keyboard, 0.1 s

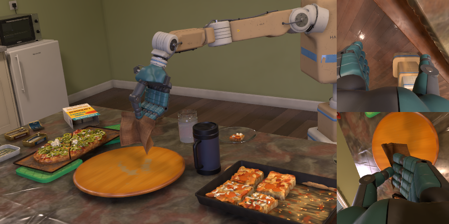R -143 511 1568, -40 87 -28, 64 49 60, 0, tips 0 -9 177, 43 11 182, 14 11 182, -14 11 182, -43 10 182. L 1079 634 1456, 0 100 2, -99 0 -13, 156, tips 0 97 180, 43 -93 183, 14 -93 183, -14 -93 183, -43 -93 183. Camera 728, -3 31 95, 100 9 0

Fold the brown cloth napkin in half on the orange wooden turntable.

R> a12 f1 s9 k3 e1 j2
